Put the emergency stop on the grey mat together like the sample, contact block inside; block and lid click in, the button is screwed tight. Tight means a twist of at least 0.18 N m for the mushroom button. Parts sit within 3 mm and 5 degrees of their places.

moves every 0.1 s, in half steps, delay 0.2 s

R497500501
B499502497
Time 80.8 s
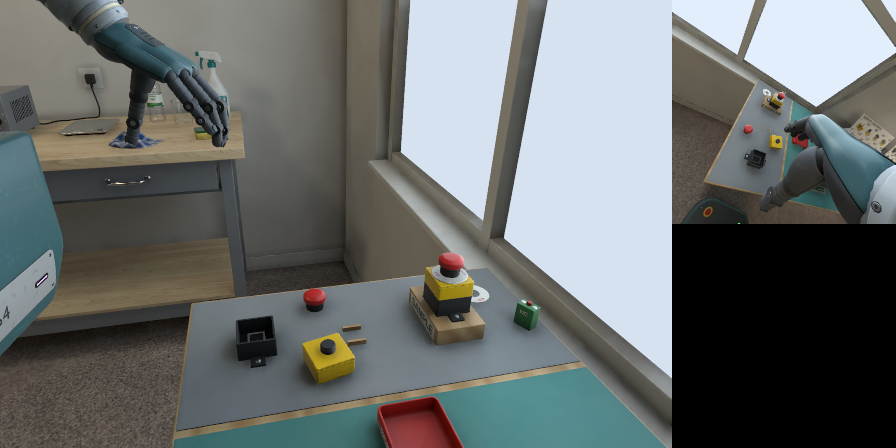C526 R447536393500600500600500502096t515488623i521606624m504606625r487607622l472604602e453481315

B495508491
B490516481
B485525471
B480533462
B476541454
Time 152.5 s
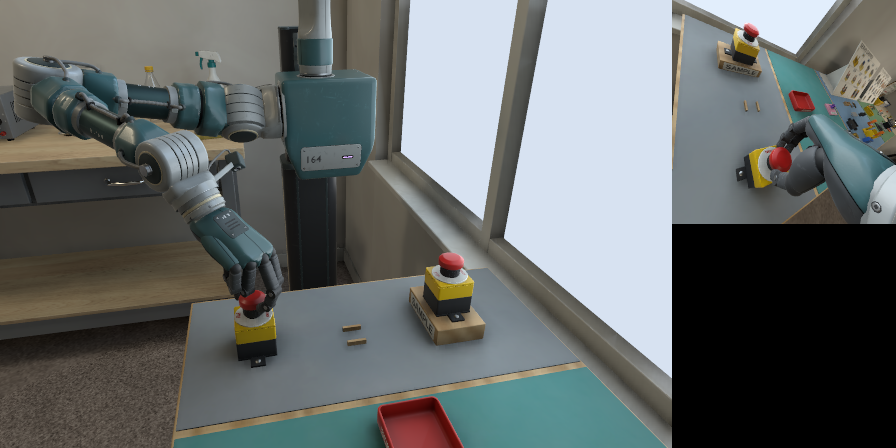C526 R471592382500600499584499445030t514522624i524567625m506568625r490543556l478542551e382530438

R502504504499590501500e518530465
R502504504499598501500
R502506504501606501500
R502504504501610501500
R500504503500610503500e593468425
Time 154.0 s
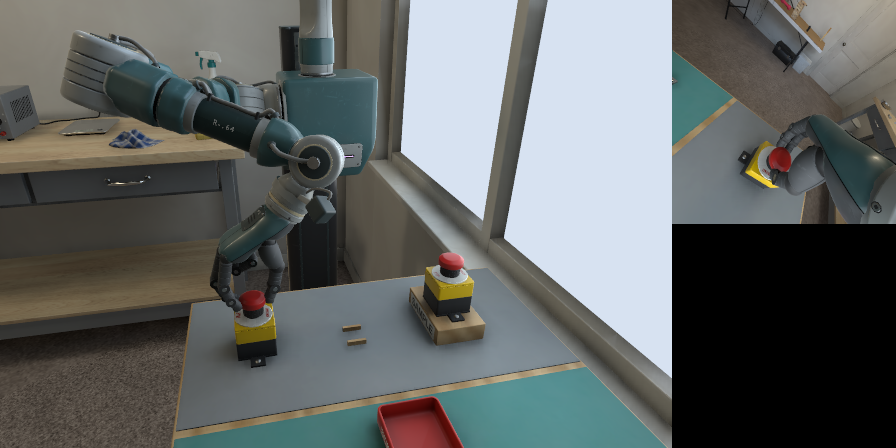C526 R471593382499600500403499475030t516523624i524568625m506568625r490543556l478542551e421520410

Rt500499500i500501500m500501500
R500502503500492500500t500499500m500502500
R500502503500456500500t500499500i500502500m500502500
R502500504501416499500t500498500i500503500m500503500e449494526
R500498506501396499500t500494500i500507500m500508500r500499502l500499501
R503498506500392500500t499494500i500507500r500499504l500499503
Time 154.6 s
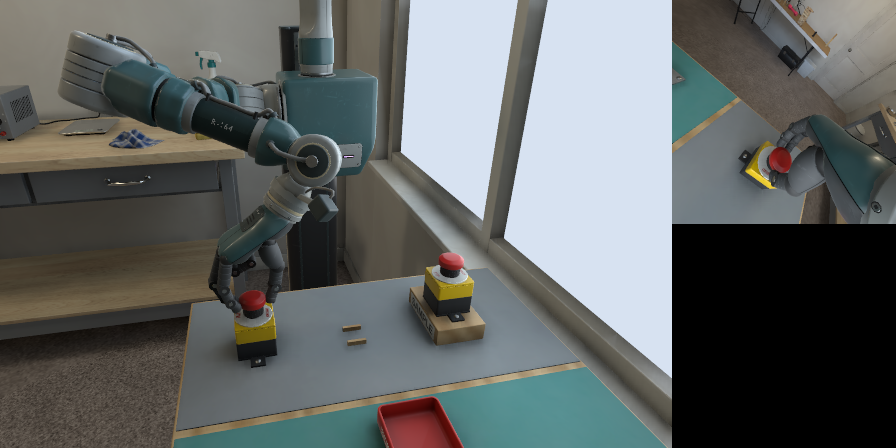C526 R471593381499600500407499462035t516520624i524570625m506570626r490543556l478542551e419519411

R503498506499392499500t499497500r500498508l501497504e408518557
R504498504500392497500l501499504
R503496503500390497500r500500504
R502498504499392499500r500500502l500500502e410544575
R502498504499400499500r500500502l500500502
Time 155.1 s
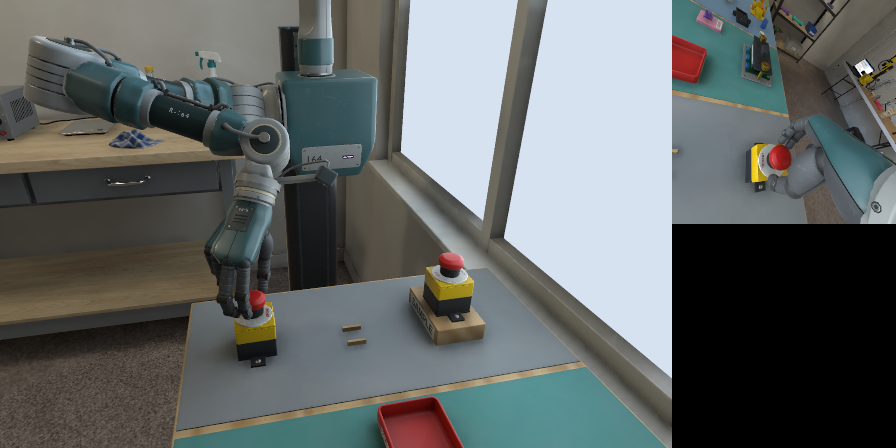C526 R471593382500600500477500403048t515515624i524577625m506578626r490540563l478540555e398522424

R503498503500408497500
R503496500500414497500r500500502l500500502
R501496499498420496500
R501496499498424496500e489528509
R500498497499422499500l501500501e497538494
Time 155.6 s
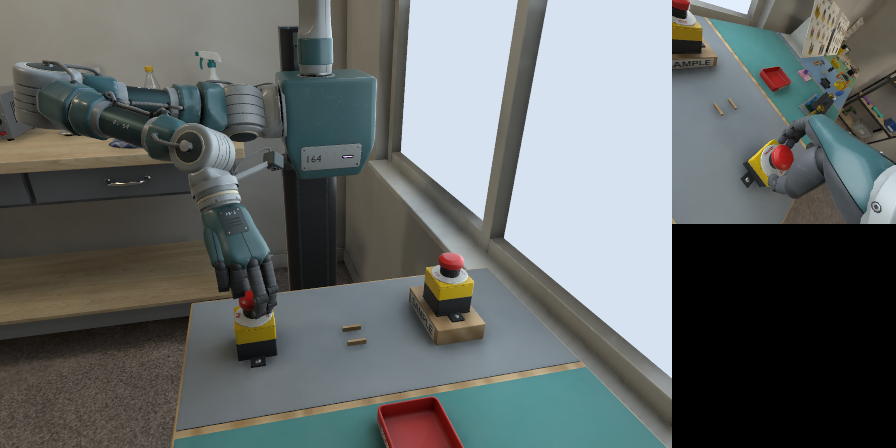C526 R471593383499600500561501421048t515515624i524577625m506578626r490540566l478540558e382531437

R500500500500418500500e508544480
R500500500500416500500e513548471
R501498501500406500500l500499501
R500500503500396500500
R503500503500392500500
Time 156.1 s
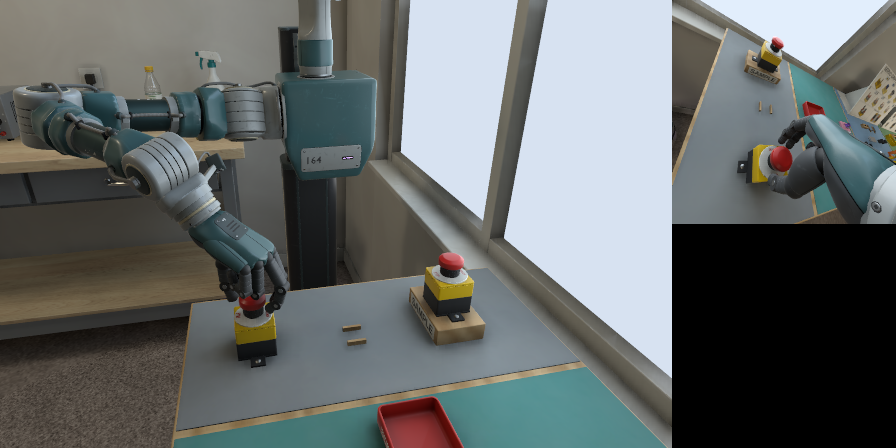C526 R471593382499600500596501473048t515515624i524577625m506578626r490540566l479540559e383540435

R501500501500392500500
R501498501500390500500e576500431
R501498501501390501500e578492438
R501498501500392503500e581484444
R501500501497392503500
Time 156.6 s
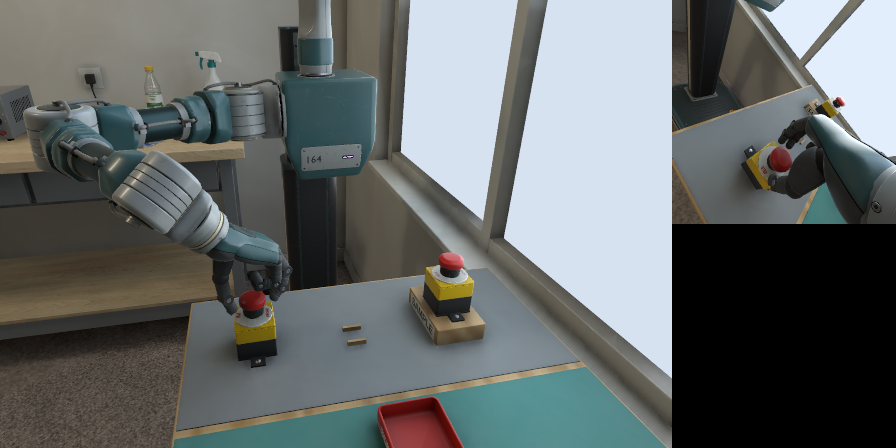C526 R471593382501600500572500569048t515515624i524577625m506578626r490540566l478539560e397543419

R500500503497390503500e575480460
R500498503500390503500e571454470
R500496500499392504500e566430481
R497496500497402503500e553438489
R497496500497438503500
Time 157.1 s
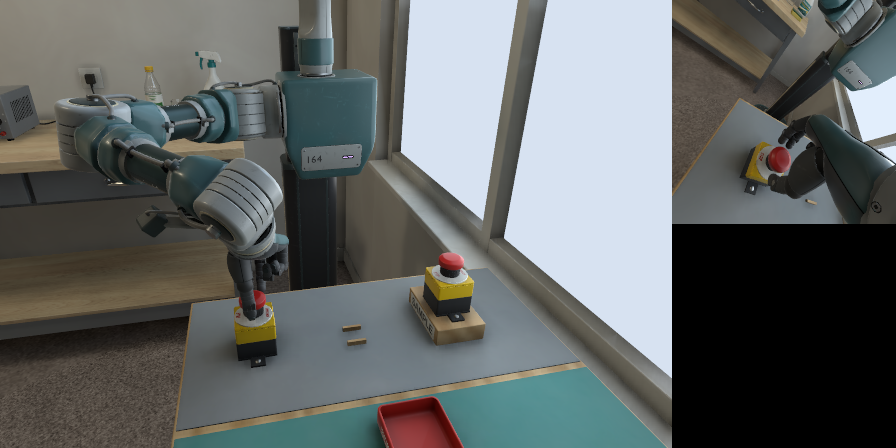C526 R471593382502600500492500600048t515515624i524577625m506578626r490540566l478539560e416538408

hold
hold
hold
hold
R502500504500500500500t500501500m500499500
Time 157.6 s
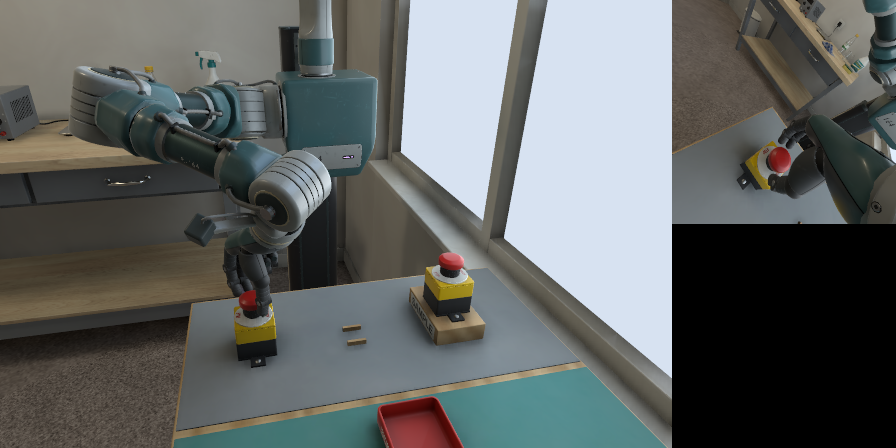C526 R471592382500600500440501580048t515515624i524577625m506578626r490540566l478539560e422530407

Rt500505500i500496500m500494500
hold
R501498501t500505500i500495500m500494500
Rt500504500i500496500m501494500
Rt500504500i500496500m501494500
Rt500499500i500496500m500494500
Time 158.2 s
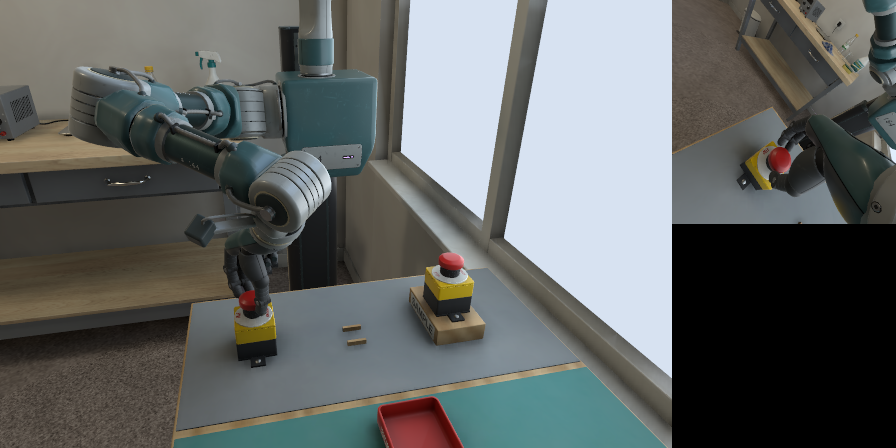C526 R471593382500600500440500580039t515519624i524574625m506573626r490540566l478539560e422530407

Ri500496500m500499499
Ri500496500
Rt500501500i500501500m500498499
Rt501510498i499497499m500494498r500500499l501500499
Rt501516497i499494499m500491498r500500497l501500497
Rt501513498i499494499
R501502501500528500500t501514497m499491497r500500497e496500502
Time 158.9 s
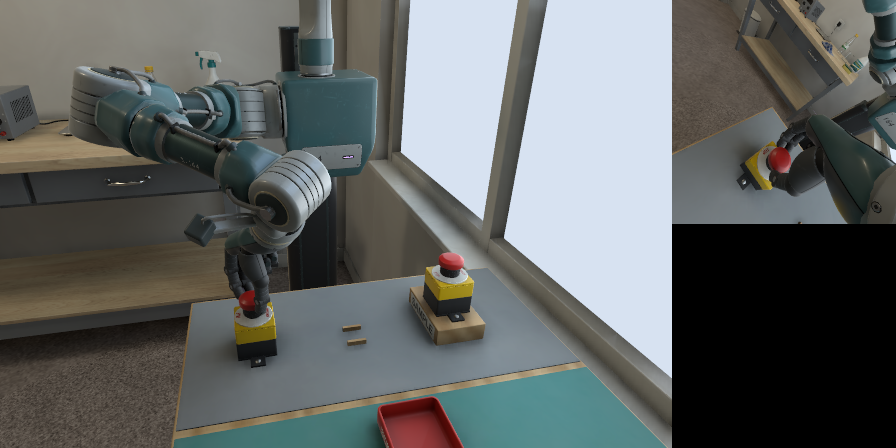C526 R471593382500600500440500580033t515521624i524569625m507568625r490540566l479539559e422530407

R501504501499570501500i499494498r500500497l501501497
R501504501499598501500t501514497m499491497e461514513
R501504501500608500500t501516497i499492498m500490497r500500497e449510521
R501504501499610499500t501518496m500489496r500500497l500500498
R501504501499610499500t502519495i499491498l500500498e428508537
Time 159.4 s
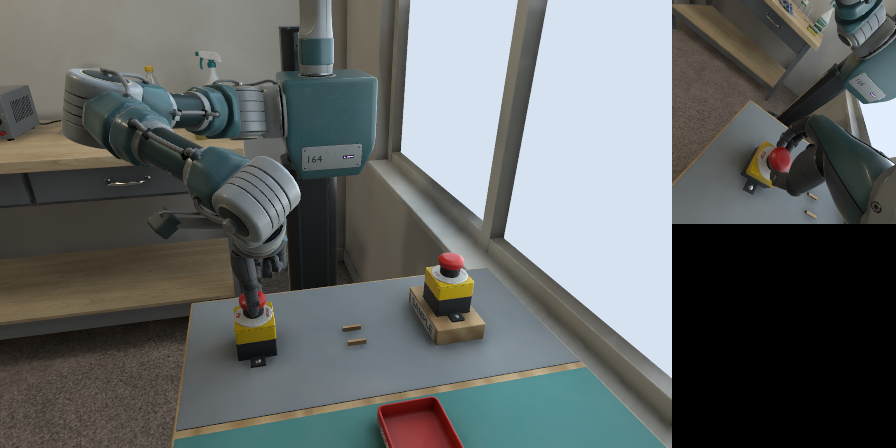C526 R471593382499600499477501597031t515522624i524568625m506568625r490540562l479540555e419531408

R501506501500610500500r500501497l500500498
R501506501500610500500l500501498e422504553
R500504503499610499500
R500504503499610499500r500501498e421504569
R500506503500608500500
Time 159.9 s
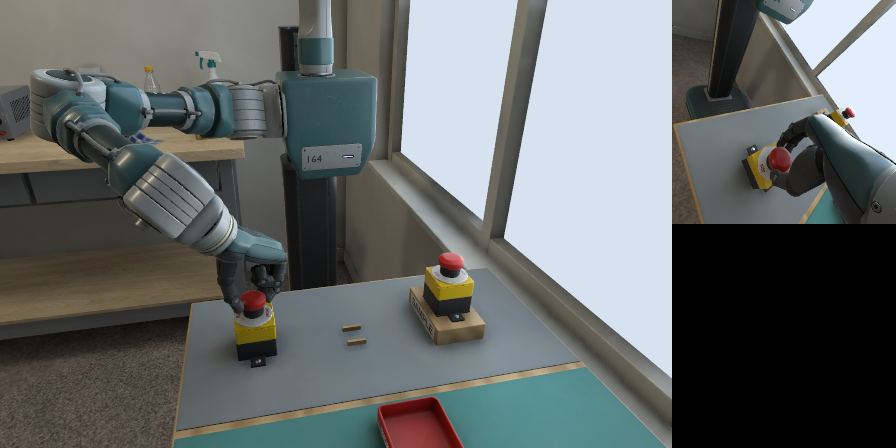C526 R471593382499600500575501566031t515522624i524568625m506568625r490541558l479540552e401532418

R500506503500606500500r500501499l500501499e445492563
R502504504499598499500
R502504504499586499500r499502499
R502504504500576500500
R502504507500572500500e484496523
